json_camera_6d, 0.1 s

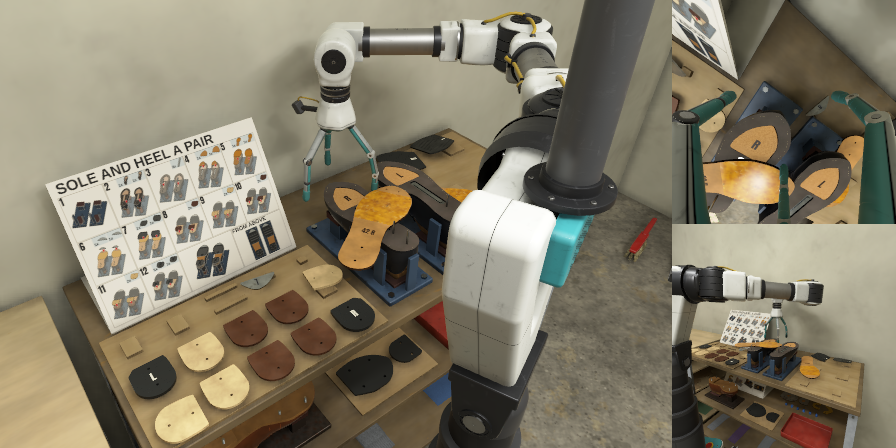R 0 -96 1242, 1 78 62, 73 -43 53, 160, tips 0 -87 199, 75 43 200, -75 43 200. Base. Camera 823, 0 -78 -62
{"arm": {"position": [0.000, -0.096, 1.242], "rotation": [-0.681, -0.451, 0.577, 0.732, -0.426, 0.531], "gripper": 0.160, "thumb": [0.000, -0.087, 0.199], "index": [0.075, 0.043, 0.200], "middle": [-0.075, 0.043, 0.200]}, "base": [0.000, 0.000, 0.000]}

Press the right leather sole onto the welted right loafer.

{"arm": {"position": [0.006, -0.093, 1.238], "rotation": [-0.680, -0.450, 0.579, 0.734, -0.425, 0.531], "gripper": 0.161, "thumb": [0.000, -0.087, 0.199], "index": [0.075, 0.043, 0.200], "middle": [-0.075, 0.043, 0.199]}, "base": [0.000, 0.000, 0.000]}
